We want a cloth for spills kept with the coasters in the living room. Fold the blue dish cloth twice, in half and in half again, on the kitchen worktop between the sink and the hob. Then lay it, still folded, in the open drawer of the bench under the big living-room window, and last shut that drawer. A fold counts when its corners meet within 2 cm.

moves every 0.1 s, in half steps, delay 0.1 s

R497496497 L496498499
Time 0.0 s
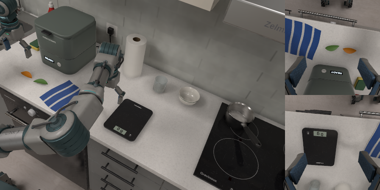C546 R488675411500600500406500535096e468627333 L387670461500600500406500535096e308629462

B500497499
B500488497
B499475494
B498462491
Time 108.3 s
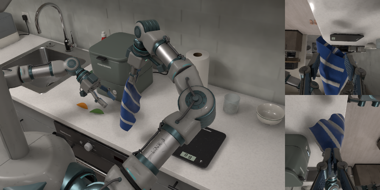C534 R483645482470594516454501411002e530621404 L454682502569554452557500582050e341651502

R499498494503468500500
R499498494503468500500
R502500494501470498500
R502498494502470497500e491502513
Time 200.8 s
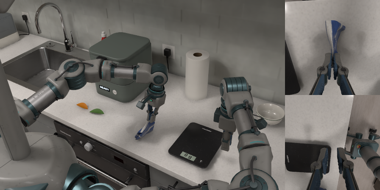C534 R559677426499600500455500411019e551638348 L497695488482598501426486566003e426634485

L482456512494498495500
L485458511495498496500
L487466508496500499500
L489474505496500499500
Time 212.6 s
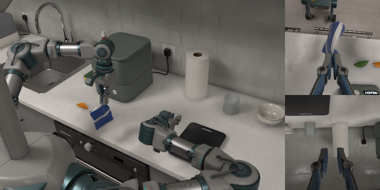C534 R521685471543541580412499548019e552656370 L452673490485598488415494552003e379622501

L500498500
hold
hold
hold
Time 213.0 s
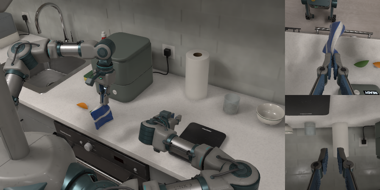C534 R521685471543541580412499548019e552656370 L452673490485598488415494552003e380622501

L497498498
Re499514502
Re497544500
R497498498e494570498
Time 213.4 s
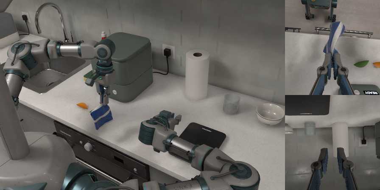C534 R521685471544541580412500548019e552660370 L452673490485598488415494552003e380622501

Re490582497
Re486580499
Re482580502
R498498499e476580505
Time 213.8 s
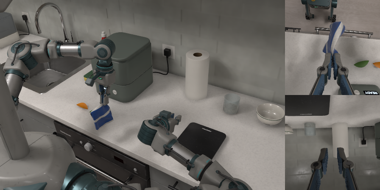C534 R521685471543541580412499548019e549677369 L452673490485598488415494552003e380622501

Re471582506
Re464584509
R496498499500500500500e456586513
R496500499e449586515
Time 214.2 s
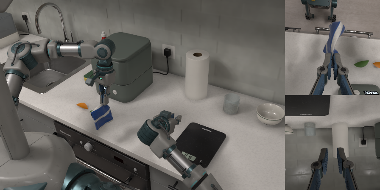C534 R521685471543542580412499547019e542695371 L452673490485598488415494552003e380622501

Re443584518
Re433582521
Re424580527
R496498499e417576529
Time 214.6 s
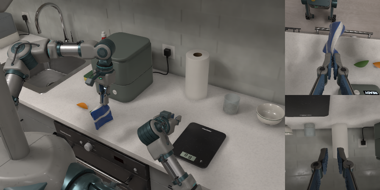C534 R521685471543542580412499547019e528713375 L452673490485598488415494552003e380622501

Re409570533
Re403562536
R496498499e398552540
Re392542543
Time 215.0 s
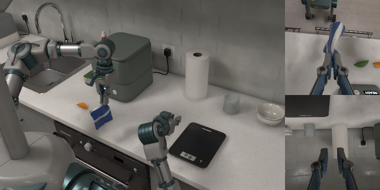C534 R521685471543541580412499548019e508727382 L452673490485598488415494552003e380622501

R496496499500500500500e410528539
Re452510522
hold
R498494499501502498500
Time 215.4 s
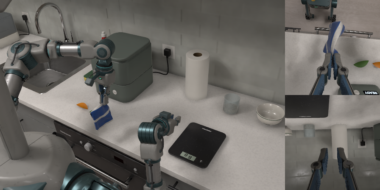C534 R521685471543542580412499548019e496730386 L452673491486598488415494552003e380622501

R498496499
hold
hold
hold
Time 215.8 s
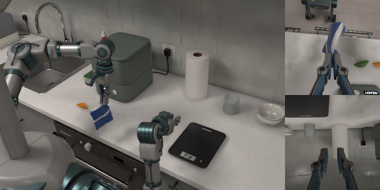C534 R520685471544541580412500548019e495730386 L452673491485598488415494552003e380622501

hold
hold
hold
hold
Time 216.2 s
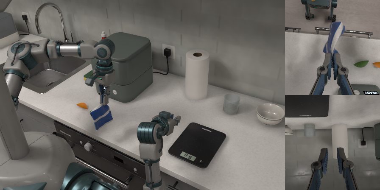C534 R520685471544541580412500548019e496730386 L452673491485598488415494552003e380622501

hold
hold
hold
hold
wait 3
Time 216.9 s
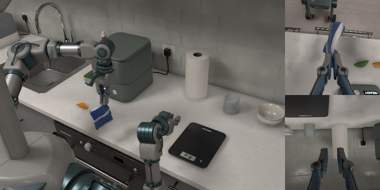C534 R521685471544541580412500548019e496730386 L452673491485598488415494552003e380622501

hold
hold
hold
hold
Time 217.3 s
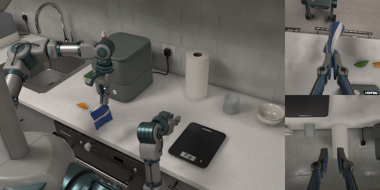C534 R521685471544541580412500548019e496730386 L452673491485598488415494552003e380622501

hold
hold
hold
hold
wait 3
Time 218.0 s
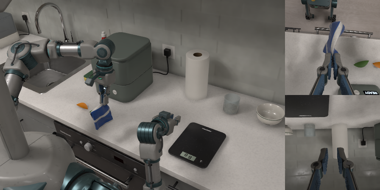C534 R520685471544541580412500548019e496730386 L452673491485598488415494552003e380622501

hold
hold
hold
hold
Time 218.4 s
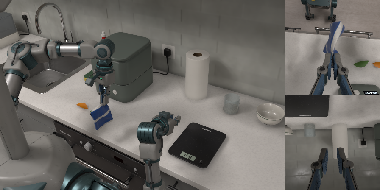C534 R520685471544541580412500548019e496730386 L452673491485598488415494552003e380622501

hold
hold
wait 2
B500502502
B498510512
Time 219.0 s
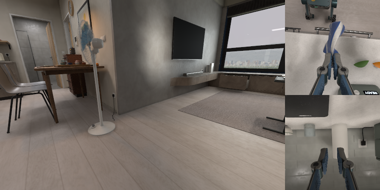C516 R000437024438541433573499432019e000482099 L000425000517598508569494428003e000374000

B494523529
L510498495501500503500 B491537545
L520498486 B488547557
B487553563
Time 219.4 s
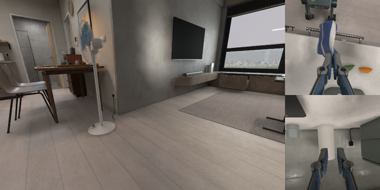C516 R000437002447541426581499441019e000482081 L000425000516598509577493437003e000375000

B487552563
B488545558
B490534546
B494521530
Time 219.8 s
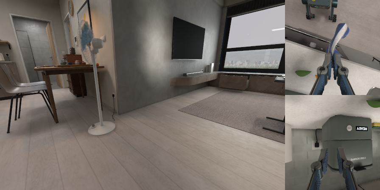C516 R000436000459541419589501455019e000482059 L000426000512598514587496451003e000375000

B498508513
B501502507
B505504511
B510509519
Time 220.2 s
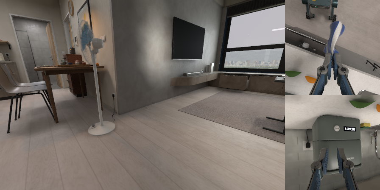C516 R000437000463541417591499459019e000483055 L000425000514598513589493454003e000374000

B514515528
B516519536
B519522543
B523524550
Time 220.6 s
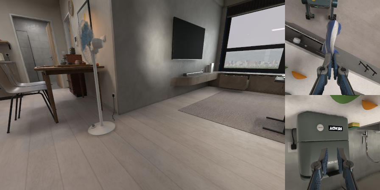C516 R000437000472541413595499469019e000482036 L000425000512598514593494464003e000375000

B526526556
B527527562
B529530567
B531533572
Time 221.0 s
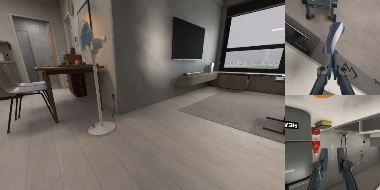C516 R000437000488541410599499487019e000482006 L000425000509598516598494482003e000375000

B533535576
B534537579
B535539581
B536539582
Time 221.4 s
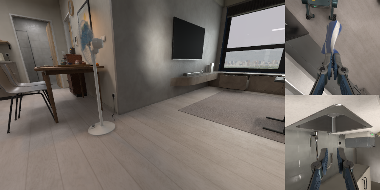C516 R000437000510541409599499511019e000482000 L000425000505598518600494506003e000375000

B536539583
B535539583
B535539581
B534537580
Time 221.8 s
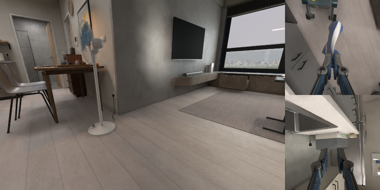C516 R000437000532541415594499535019e000482000 L000425000500598519595494530003e000374000

B533536577
B532534573
B530532569
B528530564
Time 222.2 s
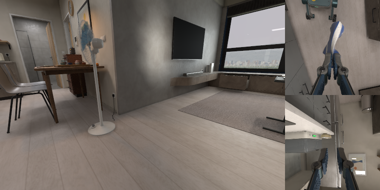C516 R000437000550541424584500555019e000482000 L000425000496598518586495551003e000374000

B526527559
B523524552
L495496502501500498500 B520521545
B517518539
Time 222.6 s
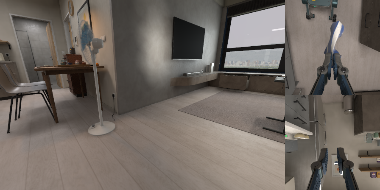C516 R000437000562541433574500568019e000482000 L000425000493598517577494564003e000374000

B514514531
B510510523
B507506515
B503503507
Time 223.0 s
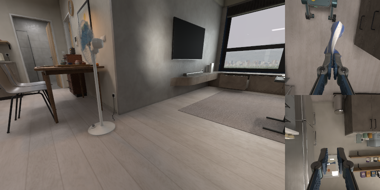C516 R000437000567541438568500573019e000482000 L000425000492598517572494569003e000374000

B504501501
B511500500
B520499500
B529499500
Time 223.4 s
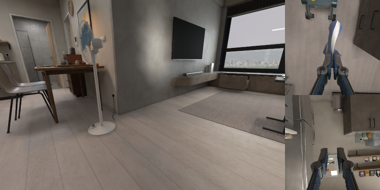C516 R000437000567541438568500573019e000482000 L000425000493598516572494569003e000374000

B537499499
B545499500
B552499500
B558499500
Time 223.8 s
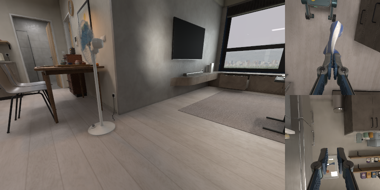C516 R000437000567541438568500573019e000482000 L000425000492598517572494570003e000374000

B563499500
B566498500
B569498500
B570498500
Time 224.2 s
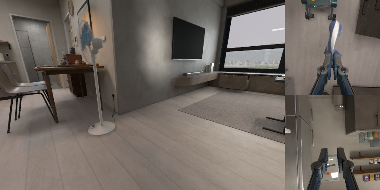C516 R000437000567541438568500573019e000482000 L000425000492598517572494570003e000374000

B569499500
B568499500
B565499500
B561498501
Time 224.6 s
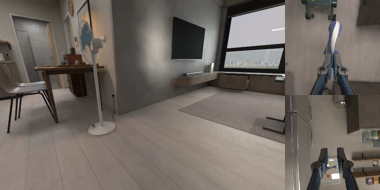C516 R000437000567541438568500573019e000482000 L000425000492598517572494570003e000374000

B556498501
B550499500
B543499500
B535499500
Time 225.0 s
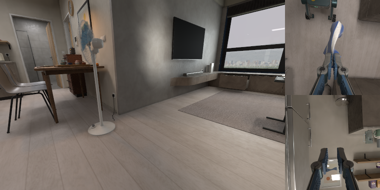C516 R000437000567541438568500573019e000482000 L000425000492598517572494570003e007374000

B527499500
B518500500
B509500500
B504500502
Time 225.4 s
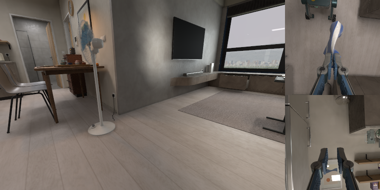C516 R000437000567541438568500573019e000482000 L000425000492598517572494570003e012374000

B505498507
B511496513
B517494520
B523493527
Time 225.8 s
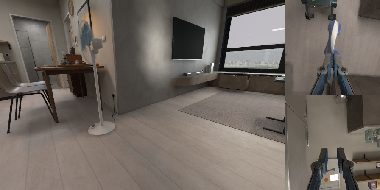C516 R000437000569541441565500576019e000482000 L000425000492598516569494572003e014374000

B528491533
B534490538
B539489544
B544488550
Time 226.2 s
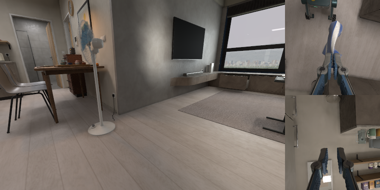C516 R000437000576541449556500583019e000482000 L001425000490598515560494580003e019374000

B548487555
L500498500 B552486559
B556485564
B559484568
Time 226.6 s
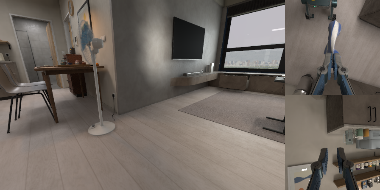C516 R009437000583541463540500591019e000482000 L022425000487598513545494589003e027374000

B563484571
B565483573
B567483576
B569483579
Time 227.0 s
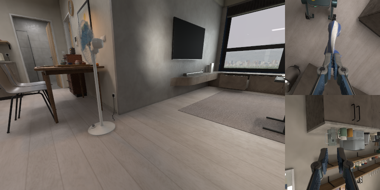C516 R050437000589541483519499598019e000482000 L047425000485598510524494597003e035374000

B571483580
B571482580
B572482581
B572482581
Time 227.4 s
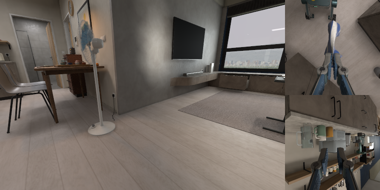C516 R092437000591541505495499600019e007482000 L073425000483598506500494600003e043374000

B571482580
B569482579
B568483577
B566483575
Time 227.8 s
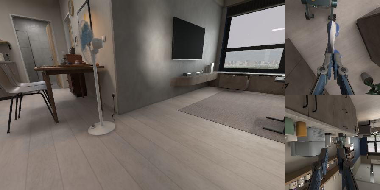C516 R129437000587541526471499596019e052482000 L094425000482598502476494597003e049374000

B564484572
B561484569
B557485565
B553486561
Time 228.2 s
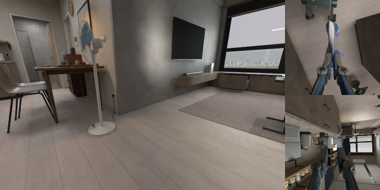C516 R156437000580541544452499588019e090482000 L109425000481598498456494590003e053374000

B549487556
B545487551
B540488546
B535490541
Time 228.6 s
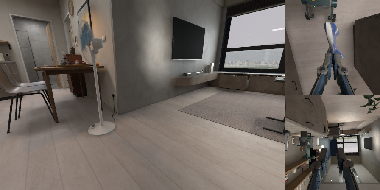C516 R172437000572541556439499579019e115482000 L116425000482598495443494582003e054374000

B530491535
B525493528
B520494522
B514496516
